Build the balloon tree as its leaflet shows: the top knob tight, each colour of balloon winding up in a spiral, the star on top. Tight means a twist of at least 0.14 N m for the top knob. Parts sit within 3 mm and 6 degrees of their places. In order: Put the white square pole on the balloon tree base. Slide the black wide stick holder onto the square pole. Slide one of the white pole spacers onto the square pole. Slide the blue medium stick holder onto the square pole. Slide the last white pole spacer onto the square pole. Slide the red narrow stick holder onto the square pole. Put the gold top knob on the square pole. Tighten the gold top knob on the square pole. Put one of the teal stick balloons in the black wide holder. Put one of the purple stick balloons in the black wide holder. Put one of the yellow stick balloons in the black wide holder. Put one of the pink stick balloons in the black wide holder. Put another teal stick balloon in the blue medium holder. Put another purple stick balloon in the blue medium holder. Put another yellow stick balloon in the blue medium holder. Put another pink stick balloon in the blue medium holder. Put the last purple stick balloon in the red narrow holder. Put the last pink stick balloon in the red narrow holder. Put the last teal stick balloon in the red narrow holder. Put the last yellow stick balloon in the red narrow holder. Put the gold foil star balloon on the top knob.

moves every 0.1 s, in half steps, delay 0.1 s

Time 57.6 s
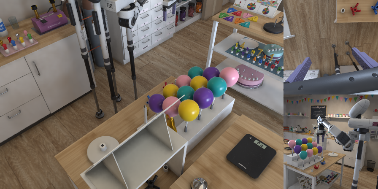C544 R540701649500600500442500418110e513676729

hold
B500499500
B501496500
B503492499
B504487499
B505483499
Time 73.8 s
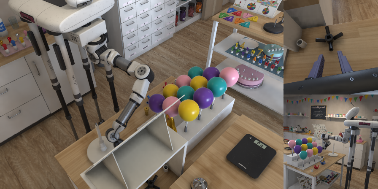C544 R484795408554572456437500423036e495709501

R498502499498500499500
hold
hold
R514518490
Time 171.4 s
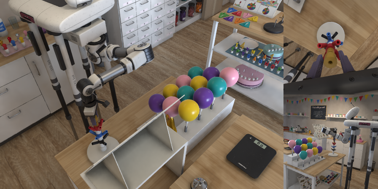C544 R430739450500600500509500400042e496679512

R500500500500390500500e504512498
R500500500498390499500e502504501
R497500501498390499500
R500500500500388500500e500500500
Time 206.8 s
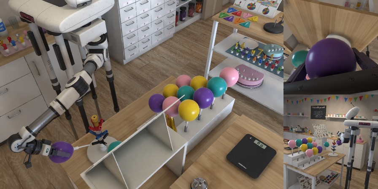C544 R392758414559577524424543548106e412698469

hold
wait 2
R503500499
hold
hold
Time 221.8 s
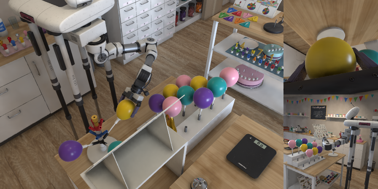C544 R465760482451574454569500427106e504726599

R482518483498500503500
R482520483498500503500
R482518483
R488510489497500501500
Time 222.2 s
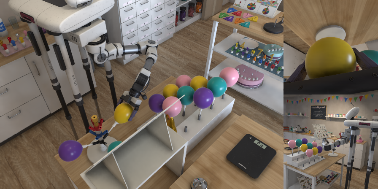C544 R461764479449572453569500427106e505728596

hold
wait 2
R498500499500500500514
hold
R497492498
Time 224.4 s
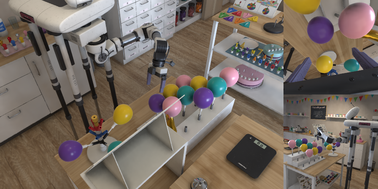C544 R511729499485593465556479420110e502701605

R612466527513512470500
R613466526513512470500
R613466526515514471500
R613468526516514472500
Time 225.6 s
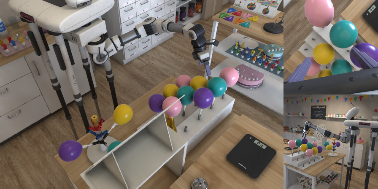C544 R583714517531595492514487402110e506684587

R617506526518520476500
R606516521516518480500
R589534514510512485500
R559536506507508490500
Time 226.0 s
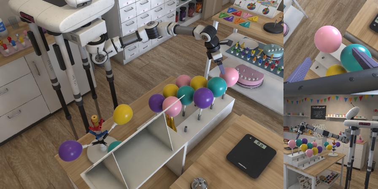C544 R605716522543590498499498400110e509685577

R528522502
hold
hold
hold
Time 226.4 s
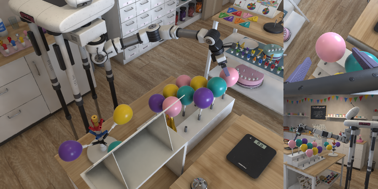C544 R611720523546589499497500400110e511687573

R513522499
R524540500497500501500
R526546498
R523540498
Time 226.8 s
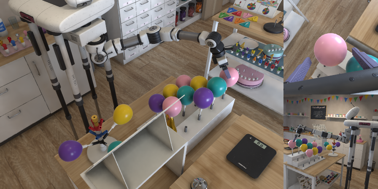C544 R614725523546589498497499400110e512690572

R518534498
R517534500
R517534500
R516530498
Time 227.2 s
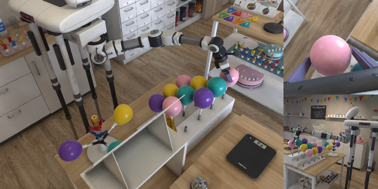C544 R618732522546589498497499400110e513694569

R513526499
R510522499
R506514499
hold
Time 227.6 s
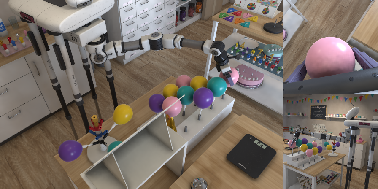C544 R620738522546589498497499400110e514697566

hold
R500498500500500500494
hold
R500500500
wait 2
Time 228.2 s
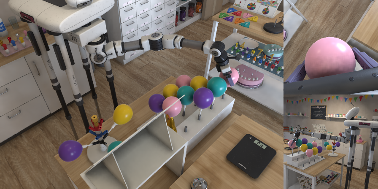C544 R620738522546589498497499400109e514697565

R500500500500500500494
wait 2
R500496500
R502474501
R502448501
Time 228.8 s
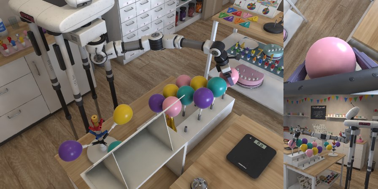C544 R620737522546589497497499400106e514697565

R501432503
R499436502
R500460500
hold
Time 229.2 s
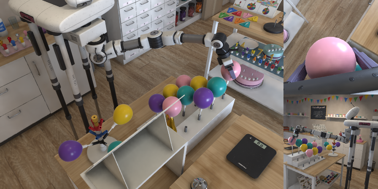C544 R620724523546589497497499400106e513691562

hold
hold
R471504529506494502500
R440508556513488502500
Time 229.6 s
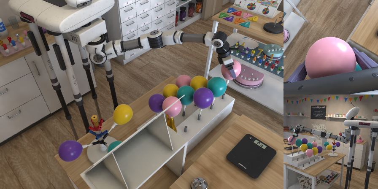C544 R620724523546589498497499400106e513691561

R415508573521484505500
R401508568526480508500
R397508563529476507500e473472569
R396508565530474506500e473472559
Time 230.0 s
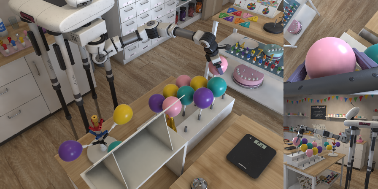C544 R602725536543589518510515402106e509686581

R395506562530474506500e473472547
R396504558527474506500
R395504545524476504500
R396504533519476501500
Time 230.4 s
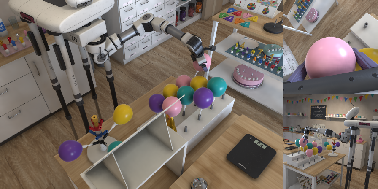C544 R580726548535584542526534410106e503680592

R395506516513478499500
R395506502509478497500
R396508486504480493500
R395508473500480493500e497496505
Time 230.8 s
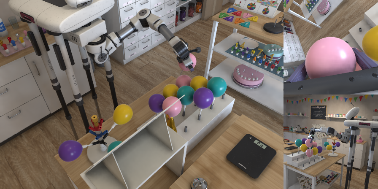C544 R559728551530579554540541418106e498675598

R396508461495482489500
R398508451493482488500
R397508445493484486500
R397508442491484484500e502468465
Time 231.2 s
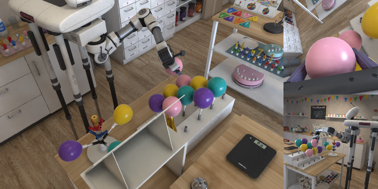C544 R537729542530578555553534423106e498674597

R397508445490484486500e499460456
R397506445490484486500
R397508445490484486500
R397510445490484486500
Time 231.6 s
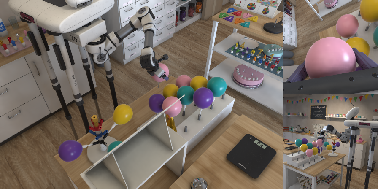C544 R516731531533578554565522427106e499668589

R397510445490484486500
R395508444490484486500e519498414
R397506445490482486500e517498407
R399506446490484486500
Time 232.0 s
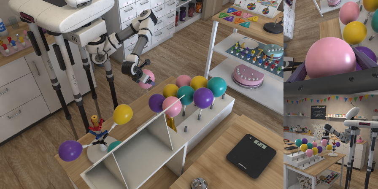C544 R495732519536577552574510434106e502666574

R399510449488484485500
R400514455485484487500e494492405
R401516460482484488500e494502412
R404518464479486488500e502522412
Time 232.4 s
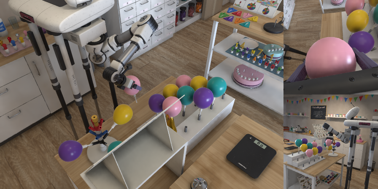C544 R475735509538578549582496443106e502663553

R405520470475486488500e494518416
R409522475472486488500e490518418
R411524478469486489500e486518421
R413526482466488489500e481524417
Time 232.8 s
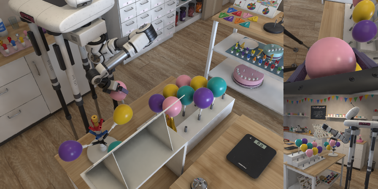C544 R455739503542582539586478454106e500666535

R414528485465488488500e473522412
R414528488463488490500e457508410
R414526488463488490500e445512403
R414526488463488490500e430508400
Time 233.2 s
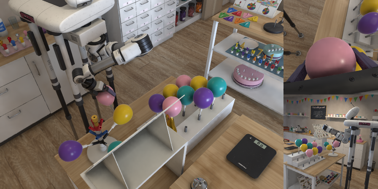C544 R437745500547586521586460469106e494669516

R415526486465488488500e416512395
R415526486465488488500e401516397
R412526487463488490500e385510406
R415526486463488490500
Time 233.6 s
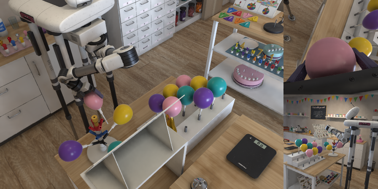C544 R419750497554584503584447488106e477672494

R415524486465488488500
R417522487465488488500
R420520487465490491500
R430518486468490490500
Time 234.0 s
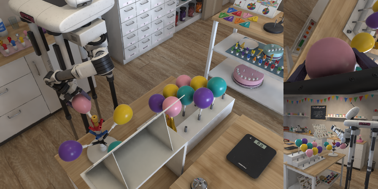C544 R402755494562578487579439511106e448671480

R461512479478492493500
R496506471488496497500
R511502476
hold
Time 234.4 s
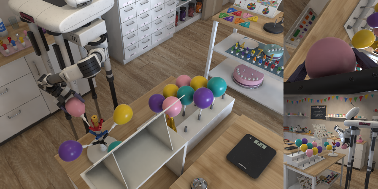C544 R395757489566572479575438523106e432672476

hold
hold
hold
hold
R508508496
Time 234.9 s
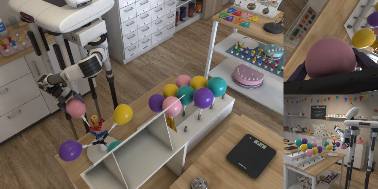C544 R396757489566572479575438523106e433671476

R514512490
R511510491
hold
hold
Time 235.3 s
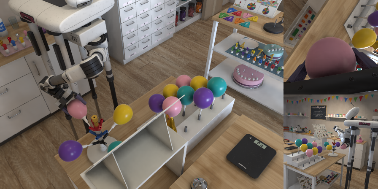C544 R398759487566572479575438523106e435672476

hold
hold
R502502497
R506506494
R508506491
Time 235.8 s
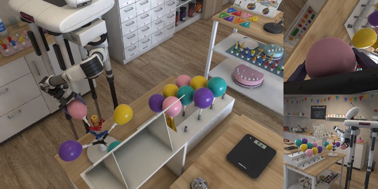C544 R398759487566572479575438523106e435672476

R508506491
hold
hold
hold
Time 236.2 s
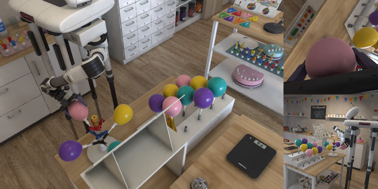C544 R399761486566572479575438523106e436673476

hold
R508508491498500499500
R515516481
R520520477497500498500
R518520481
